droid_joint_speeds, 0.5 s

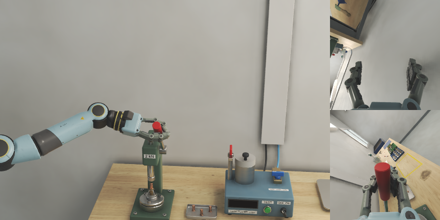R joints 24 49 77 -6 -45 -82, 605 -731 364, 70 -68 -24, -60 -36 -72, 1. L joints -49 -10 141 23 -41 -21, 289 171 160, 81 -21 -54, 11 97 -21, 104. Torso joints 645. Camera -386 -1980 1084, 57 73 -37, 78 -62 -1

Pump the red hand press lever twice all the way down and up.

[-0.37, 0.07, -0.33, -0.32, 0.75, 1.52, 1.00, 0.00, -0.02, 0.00, 0.00, -0.01, -0.02, 0.00, 0.000]
